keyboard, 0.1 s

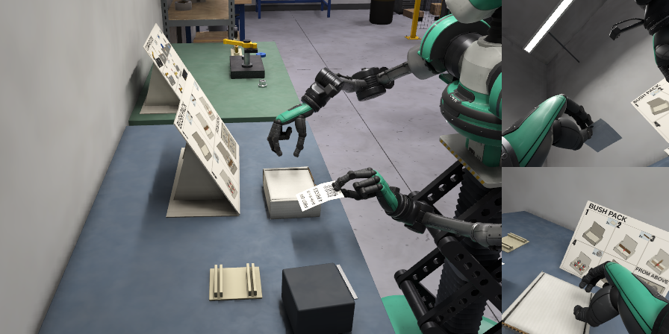R 93 589 1212, -8 94 -33, -99 -10 -5, 31, tips 15 21 125, 24 66 126, 6 67 125, -10 40 66, -22 39 59. L 199 579 993, -99 8 -13, 8 100 1, 0, tips 15 -41 123, 24 -52 125, 7 -52 125, -10 -42 56, -22 -41 51. Base. Camera 717, 0 47 89, 100 1 0

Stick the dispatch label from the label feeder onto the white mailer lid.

R> x17 thumb 0 4 0 index 0 2 0 middle 0 3 0 L> a7 f4 w23
